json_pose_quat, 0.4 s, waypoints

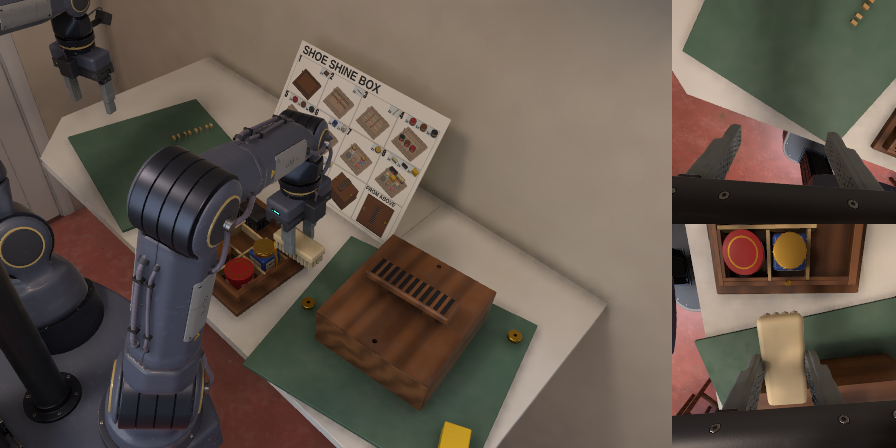R 404 -140 1072, 0 -1 -100, 100 4 -1, 39. L 356 407 1119, 0 0 -100, 26 -96 0, 80. Base. Camera -108 -627 1825, 55 44 -71, 66 -75 5
{"right": {"position": [0.404, -0.140, 1.072], "rotation": [0.001, 0.692, 0.721, -0.004], "gripper": 0.039}, "left": {"position": [0.356, 0.407, 1.119], "rotation": [0.001, -0.991, -0.132, 0.001], "gripper": 0.080}, "base": [0.000, 0.000, 0.000]}

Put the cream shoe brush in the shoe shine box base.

{"right": {"position": [0.464, -0.043, 1.034], "rotation": [0.002, 0.712, 0.702, -0.001], "gripper": 0.029}, "left": {"rotation": [0.000, -0.991, -0.132, 0.001]}}
